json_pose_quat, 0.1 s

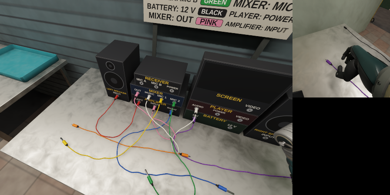R 217 -593 85, 14 -42 -90, -98 -16 -7, 13, tips 18 27 106, 18 67 108, 6 43 74, -10 40 66, -22 39 59. Base. Camera 129 -10 651, 67 -3 -74, -5 -100 0
{"arm": {"position": [0.217, -0.593, 0.085], "rotation": [0.119, 0.738, -0.635, 0.195], "gripper": 0.013, "thumb": [0.018, 0.027, 0.106], "index": [0.018, 0.067, 0.108], "middle": [0.006, 0.043, 0.074], "ring": [-0.010, 0.040, 0.066], "little": [-0.022, 0.039, 0.059]}, "base": [0.000, 0.000, 0.000]}

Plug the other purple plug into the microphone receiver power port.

{"arm": {"position": [0.215, -0.624, 0.061], "rotation": [0.180, 0.704, -0.658, 0.199], "gripper": 0.012, "thumb": [0.018, 0.028, 0.106], "index": [0.017, 0.067, 0.108], "middle": [0.006, 0.043, 0.075], "little": [-0.021, 0.039, 0.059]}}
